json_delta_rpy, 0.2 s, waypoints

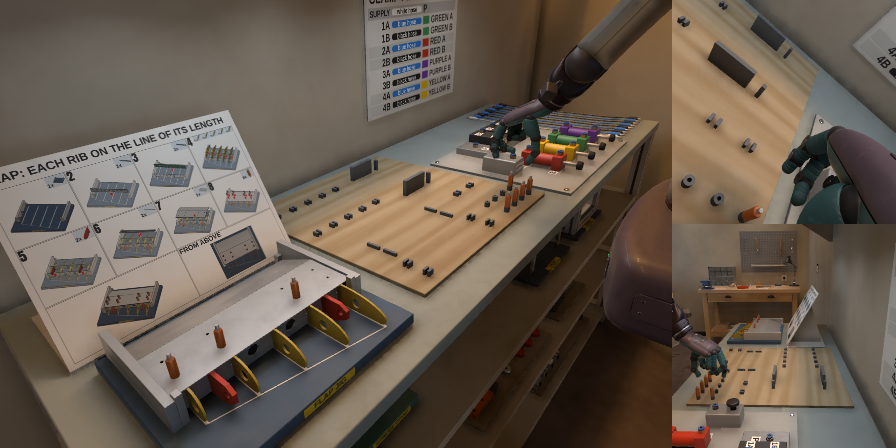R 465 -383 94, 0 -1 -100, 100 0 0, 46, tips 18 11 122, 17 88 125, 4 57 109, -10 40 66, -21 39 59. Base. Camera 76 590 444, 63 -62 -46, -72 -69 -7

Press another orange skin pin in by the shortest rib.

{"arm": {"position": {"x": -0.1, "y": -0.1, "z": 0.0}, "grip": 1.00, "thumb": {"thumb_x": -2.9, "thumb_y": -22.9, "thumb_z": 0.9}, "index": {"index_x": 6.3, "index_y": 18.1, "index_z": -0.6}, "middle": {"middle_x": 1.9, "middle_y": 49.3, "middle_z": 15.9}, "ring": {"ring_x": -0.1, "ring_y": 0.3, "ring_z": -1.6}, "little": {"little_x": -0.2, "little_y": 0.6, "little_z": -0.2}}, "base": {"forward": 0.0, "left": 0.1, "turn_left": 0.0}}
